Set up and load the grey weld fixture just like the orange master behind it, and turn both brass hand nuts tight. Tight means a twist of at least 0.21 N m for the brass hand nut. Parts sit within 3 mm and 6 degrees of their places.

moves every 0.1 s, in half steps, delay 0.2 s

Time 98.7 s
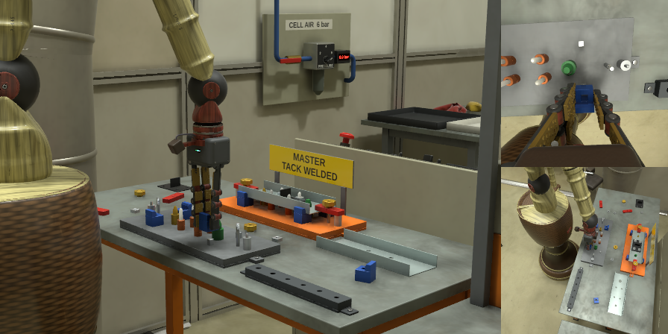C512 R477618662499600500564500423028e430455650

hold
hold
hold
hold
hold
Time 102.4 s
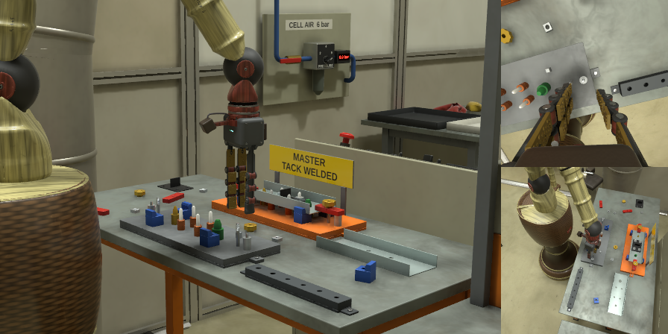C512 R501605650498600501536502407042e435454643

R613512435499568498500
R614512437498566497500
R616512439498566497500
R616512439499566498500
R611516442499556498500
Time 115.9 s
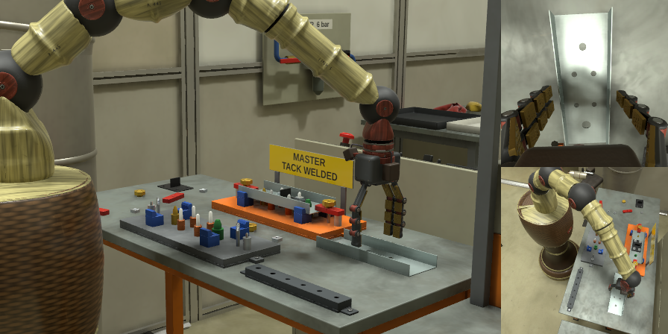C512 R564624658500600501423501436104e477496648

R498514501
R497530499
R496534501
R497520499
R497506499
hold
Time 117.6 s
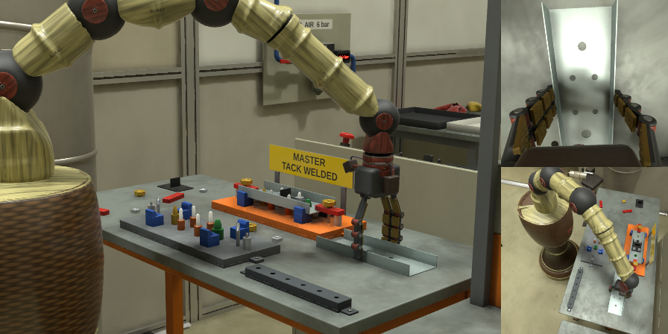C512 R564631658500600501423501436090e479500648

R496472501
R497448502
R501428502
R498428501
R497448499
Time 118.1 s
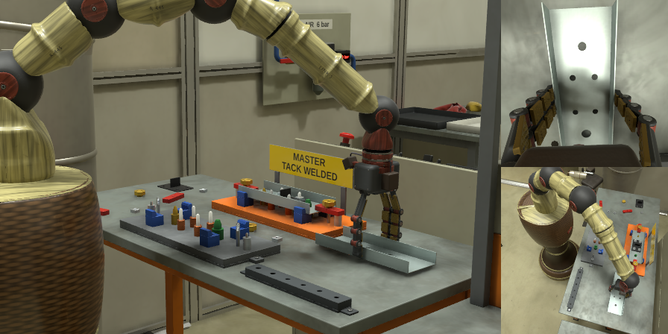C512 R564626658500600501423501436090e476495648

R497466499
hold
hold
hold
hold
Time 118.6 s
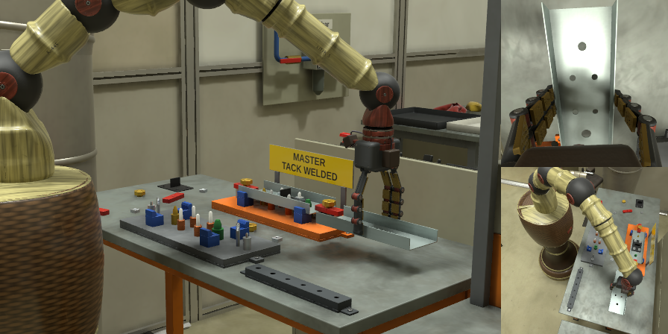C512 R564617658500600501423501436090e475491648

R458472514499488498500
R419454526499474498500
R397446533499450498500
R400452531501428502500
R413466528501416504500
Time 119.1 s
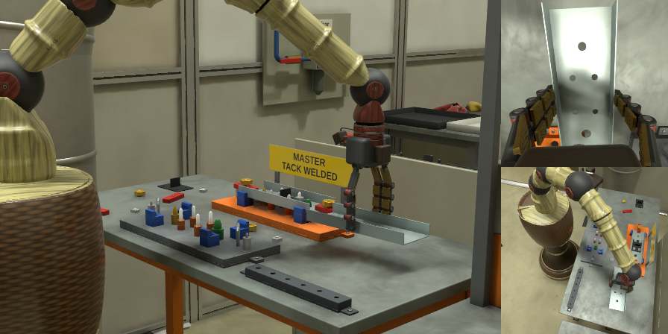C512 R554612661502600501432501427090e465479650

R423474525499414503500
R424478527499412503500
R423478525499412503500
R419480526499412503500
R419484526498414501500
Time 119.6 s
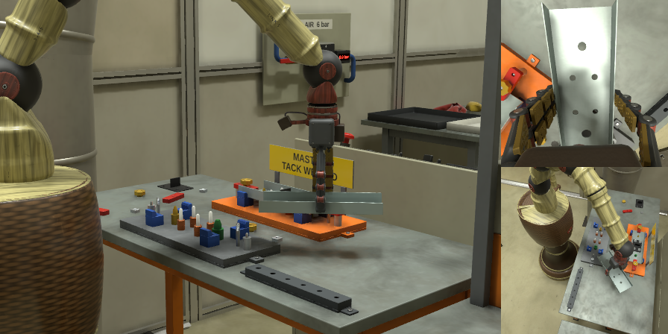C512 R533606668500600501503501400090e452466652

R420486525498414501500
R423488525499414503500
R423490525499414503500
R422494524501414502500
R419494523501412502500
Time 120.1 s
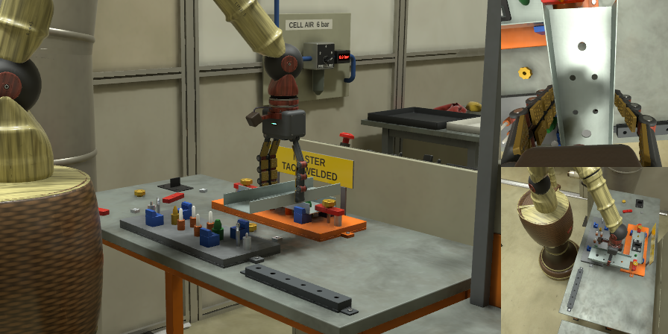C512 R513603675499600500574500433090e440458655

R419494523498412501500
R421494522498414501500
R422494524501414502500
R418496524501414502500
R414500527500416500500
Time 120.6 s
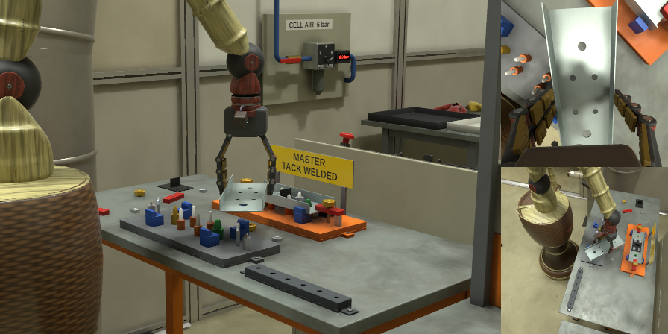C512 R492603682500600499600500506090e428452657

R410504527498430501500
R409510526499450503500
R431520520501474502500
R461526510501490502500
R486522500
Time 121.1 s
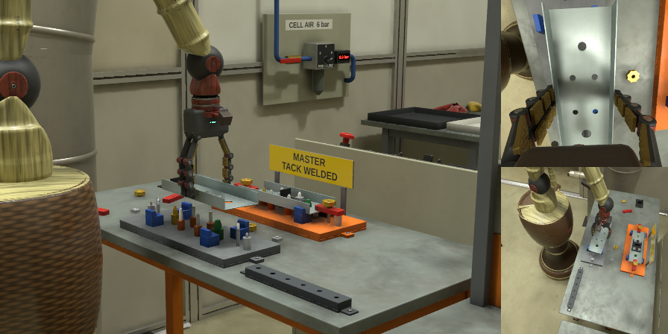C512 R470606689501600498577501563090e418450660

R496512498
hold
hold
hold
hold
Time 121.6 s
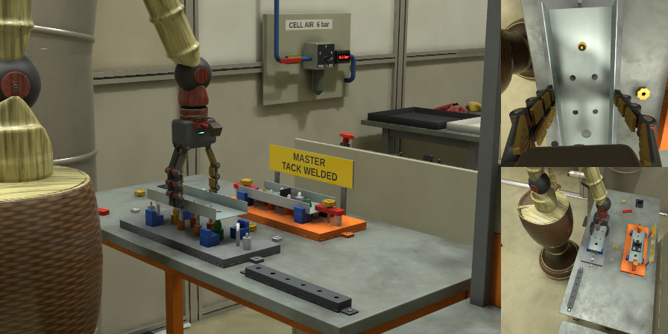C512 R467611690500600498576501565090e420452662

R501494497
R504496495
hold
hold
hold
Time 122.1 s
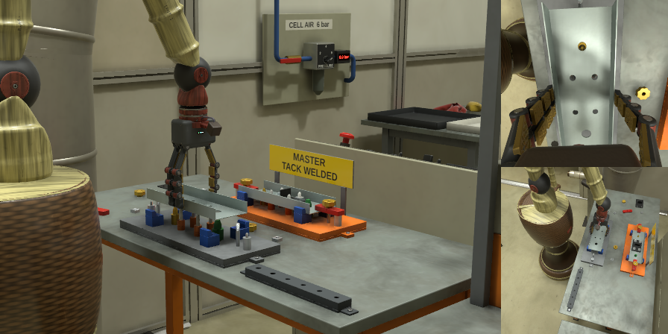C512 R467611690500600498576501565090e420452662

R498500497502500499500
R498506497
R498508497
R499504498
R498502497
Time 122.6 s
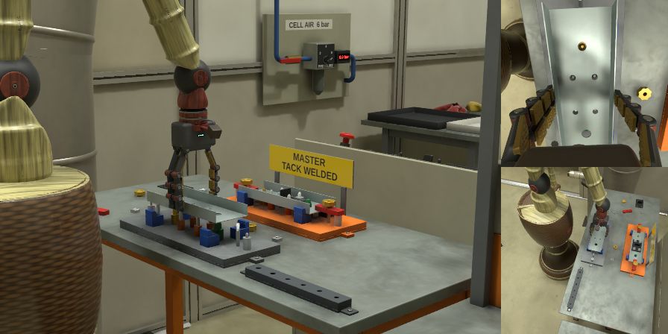C512 R467613690501600499576500565090e421453662

R498504497
R499508496
R501512497
R501516497
R499516498
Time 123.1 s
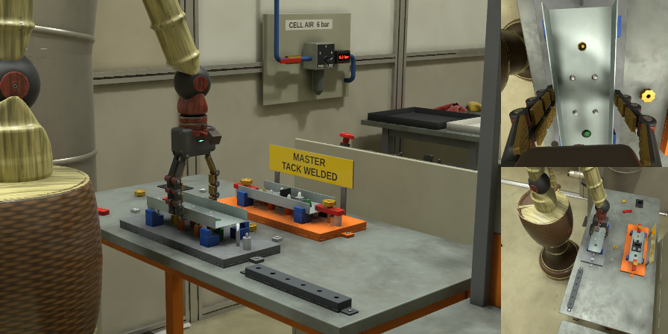C512 R467616690500600499576500565090e424455664

R498512497
R498506497
hold
hold
R498502497502500499522
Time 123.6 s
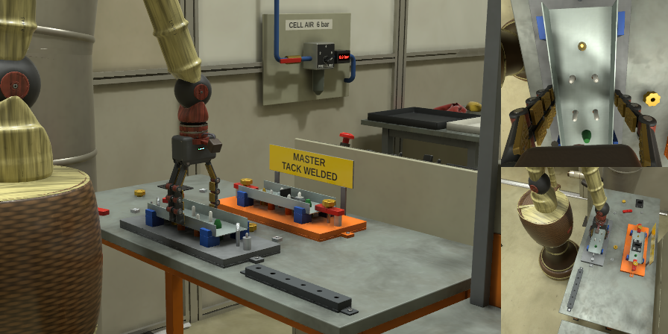C512 R467620690500600499576500565090e426457665

hold
hold
hold
hold
hold
R499496498500500500500
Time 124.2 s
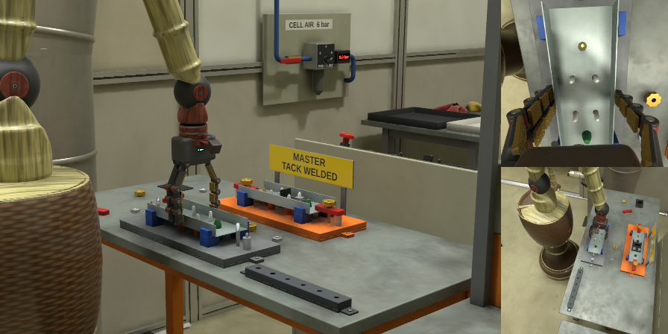C512 R467621690501600499576500565101e426457665

hold
hold
hold
R501454497500500500460
R499416506500500500460
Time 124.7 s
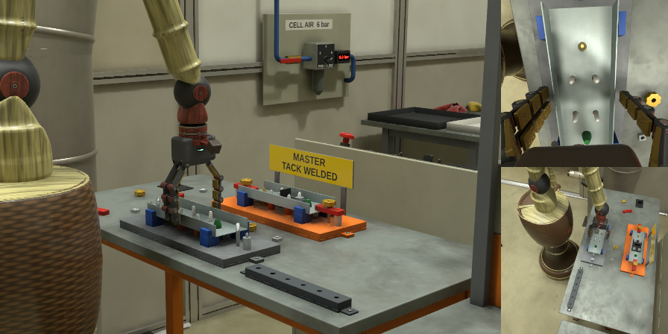C512 R467621690501600499576500565112e426457665

R493414546502504499460
R482446587500512500500
R480476617498524501500
R478496628501534502460
R475506628502544503460
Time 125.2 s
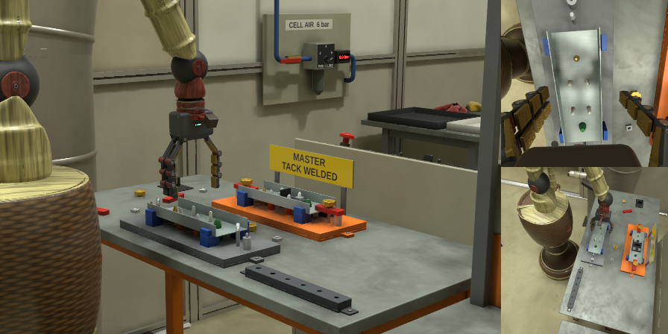C512 R465606701502600499580500560109e416451667

R474506626504550502460
R475504623503552501460
R475504623503552501460
R474506626503554501460
R474508626503554501460
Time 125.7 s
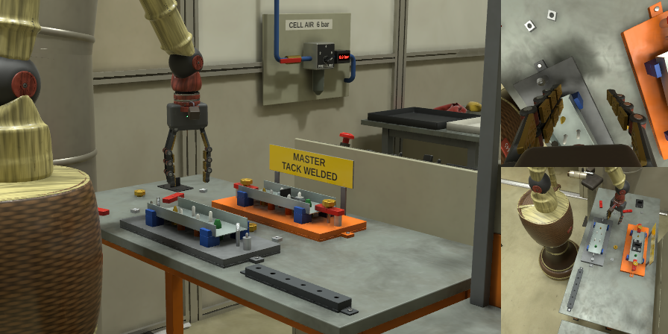C512 R459608735500600498597500523066e417457685

R474506626504554499465
R474506626504554499500
R473506624503554501500
R473506624503554501500
R474506626503554501500
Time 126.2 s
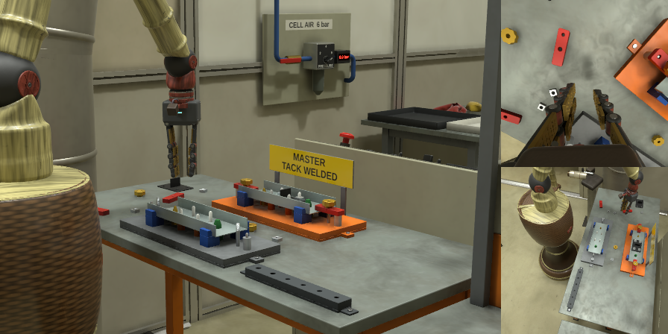C512 R453610767500600498597500475021e415468704

R474506626503552501500
R476508625504548499500
R475512621504540499500
R477516609503528501500
R480520596503518501500
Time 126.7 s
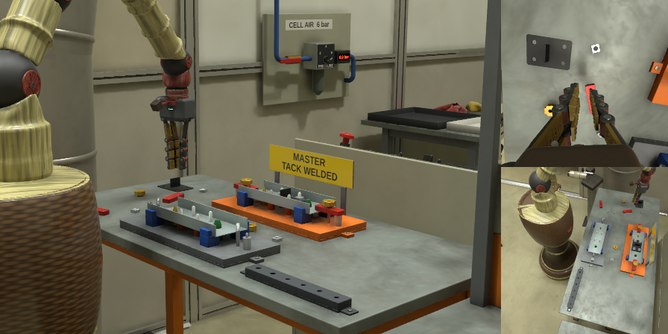C512 R447613800499600499576500435017e413485722

R486526565
R491530533
R496524508
R497510499
R499502498
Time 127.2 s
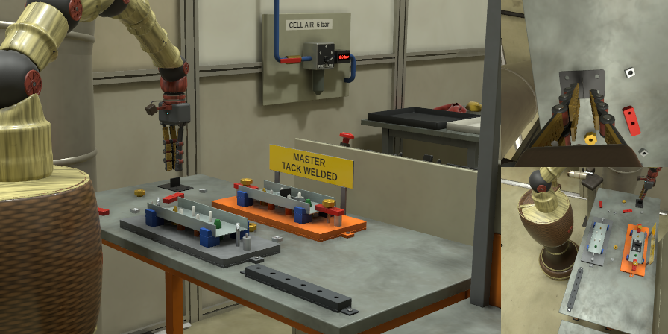C512 R443620819499600499568500427017e412498732

R499498498
hold
hold
hold
hold
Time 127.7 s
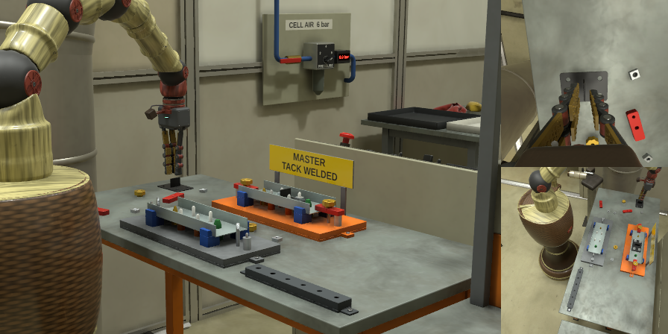C512 R443621819499600500568501427017e412499732

hold
R499494496
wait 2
R498496497
hold
R498510497
R499532498
R498542497
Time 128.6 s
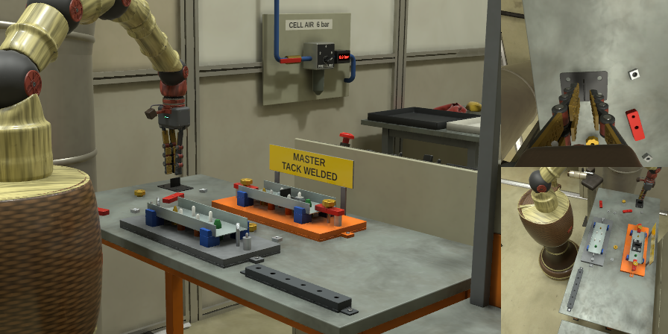C512 R443621819499600500568501427017e412499732

R499534498
R498518497
hold
R499496496
hold
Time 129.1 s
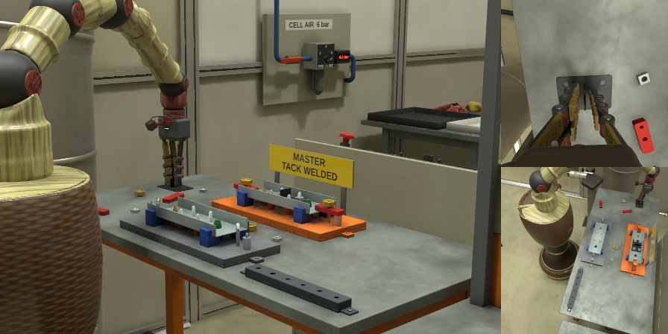C512 R443630819499600500568500427017e413504734

hold
R499496498500502500483
hold
hold
hold
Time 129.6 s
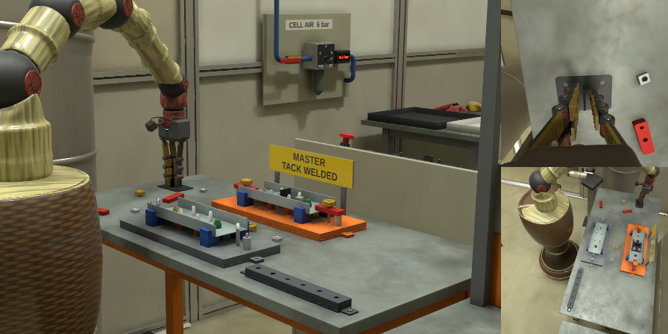C512 R443630819499600500568500427017e413504734

hold
hold
hold
hold
hold
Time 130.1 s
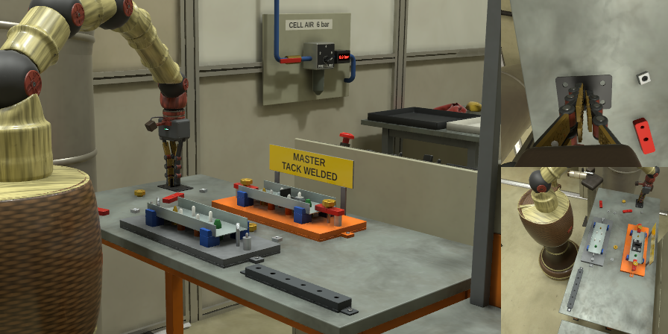C512 R443630819499600500568500427003e413504734

hold
R499482496
R499458496
R501438497
R501432497
R499446496
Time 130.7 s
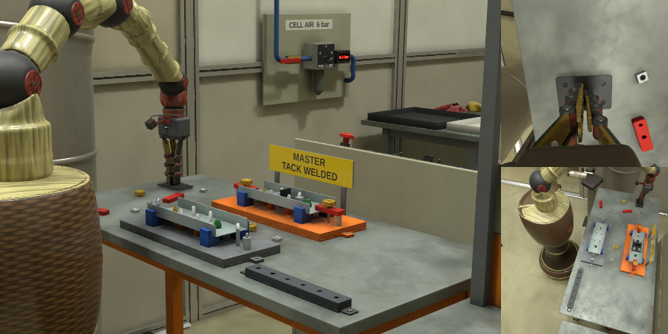C512 R443625819499600500568501427003e413500732

R499462498
R499480498
hold
hold
hold
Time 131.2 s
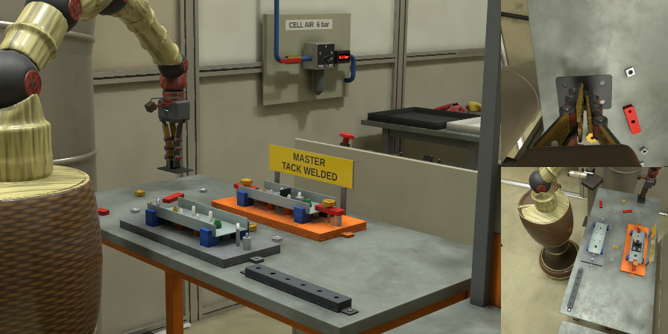C512 R443616819499600500568500427003e412496731

hold
R507476457
R516460417
R524446385
R523450373
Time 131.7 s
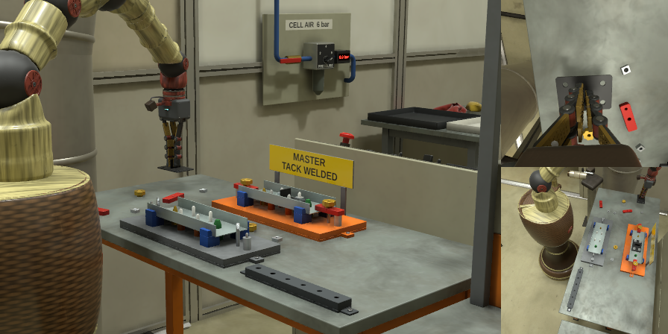C512 R445613811499600500568501427003e412488725

R522460372
R520470373497502499500
R522476372
R524480371
R526486367
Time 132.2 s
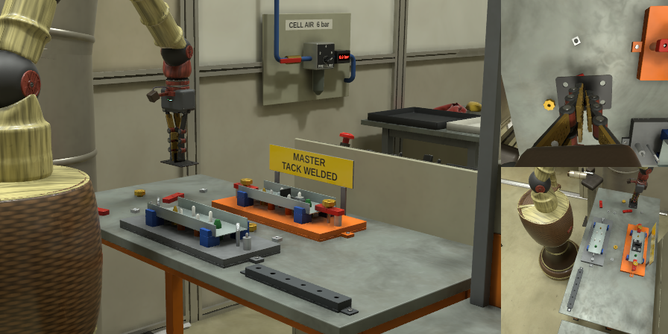C512 R451603779500600501567501426003e413467705

R526492367498502501500
R524496368
R521496367497502499500
R522496369
R522498369497502499500
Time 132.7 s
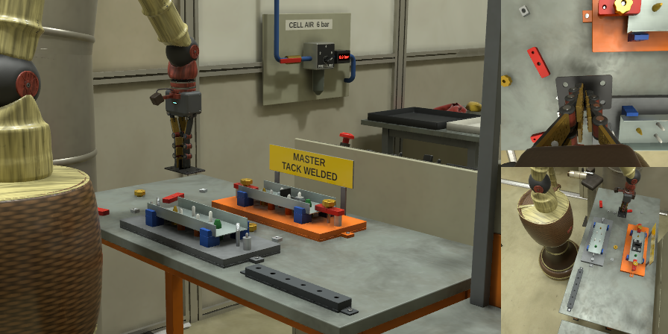C512 R457602745499600502566502425003e414456685

R524498368
R524498368497502499500
R525498369497502499500
R522500372
R521506382
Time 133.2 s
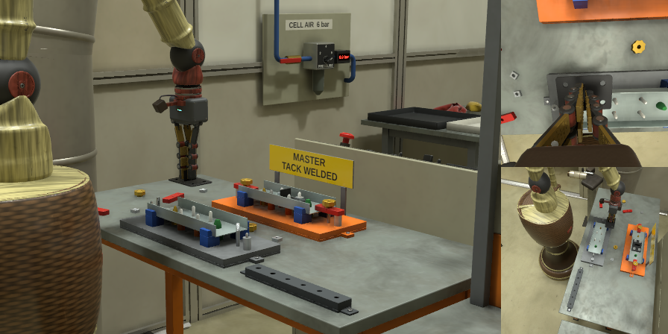C512 R463602712499600502565502424003e414450668

R518512398
R512524429
R507530457
R504524481
R501512494
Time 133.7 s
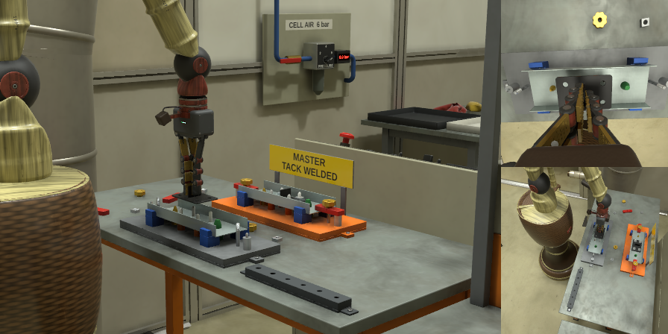C512 R467608690499600501565501424003e418450660

hold
R498498497
hold
hold
hold
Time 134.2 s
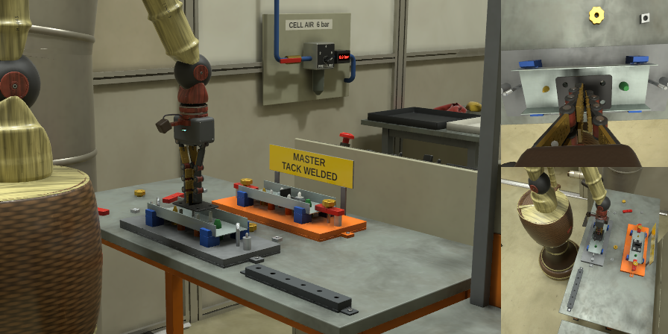C512 R467610689499600500565501424003e419451661

hold
hold
R500498500
hold
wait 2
R499502496500502500500
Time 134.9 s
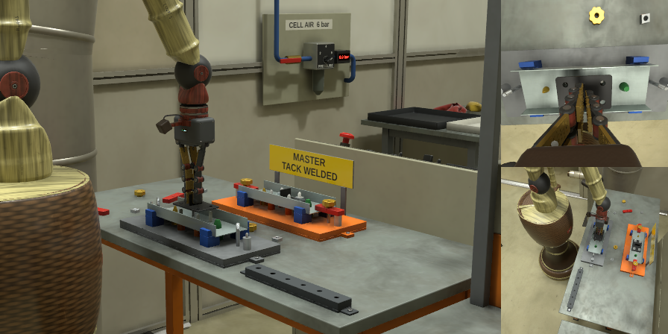C512 R467610690499600500565501424003e419451661

R499508496499502498500
R498510497
R498506497
R498504497
R498504497
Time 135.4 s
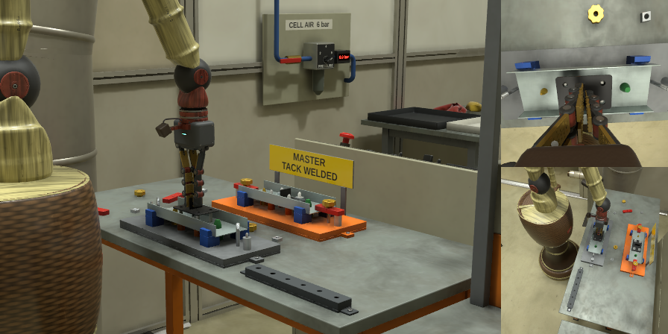C512 R467612689500600499564500424003e420453662

R501508497
R501514497
R499516498
R498516497
R498512497
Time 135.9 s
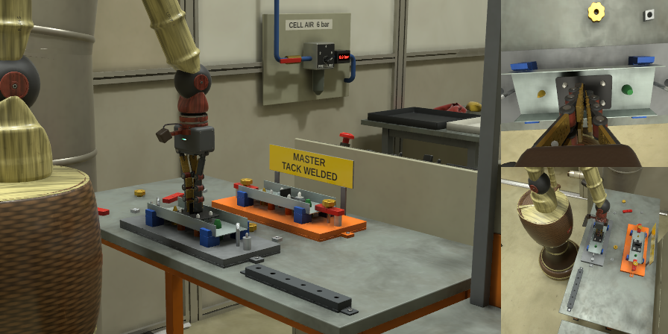C512 R467616689500600500564500424003e423455663

R498508497
hold
R499500498
hold
hold
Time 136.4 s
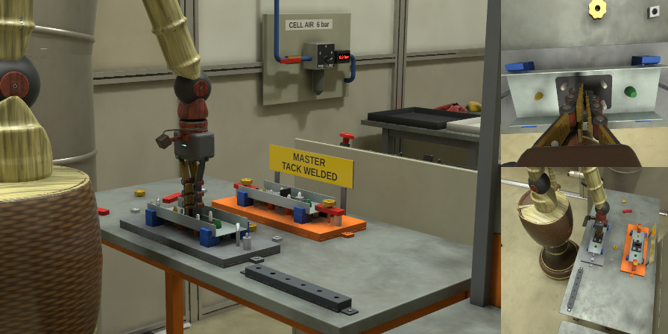C512 R467618689500600499564500424003e424456664

hold
R499500498500500500518
hold
hold
hold
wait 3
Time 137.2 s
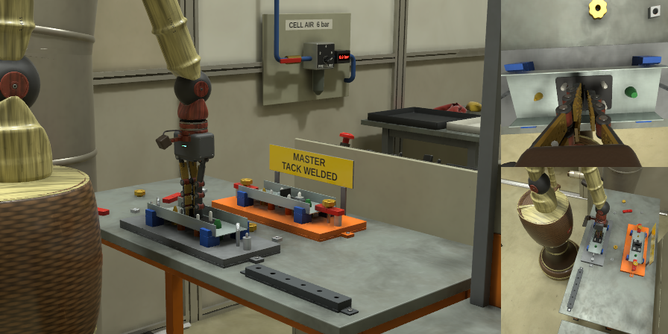C512 R467619689500600499564500424018e425456665

hold
R499474498
R500436500
R489422527500504500500
R465446567500512500500
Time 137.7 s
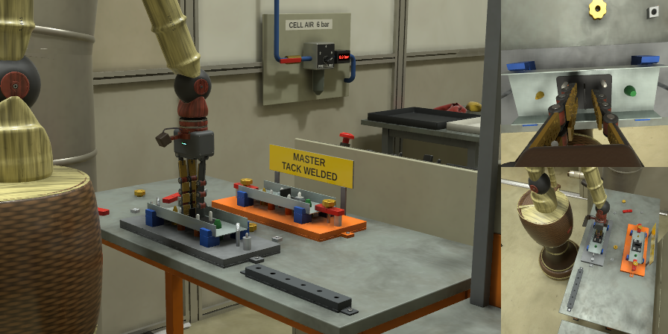C512 R468613690500600499564500424024e421453662

R449482600500522500500
R445508615501532502500
R445518615502538503500
R444522610502540503500
R444522606503542501500
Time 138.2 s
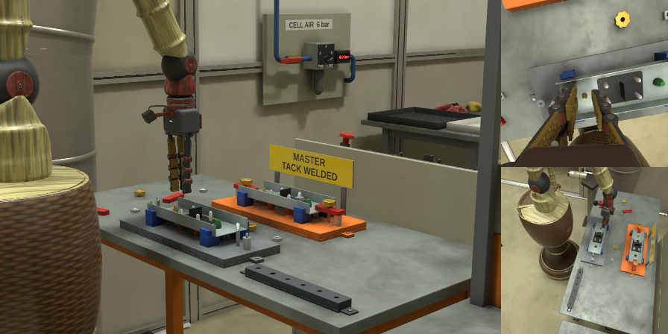C512 R456609714500600499547499412024e414452672

R442524607503542501500
R443526609506542501500
R445528607506540501500
R449530600503534501500
R454532589503526501500
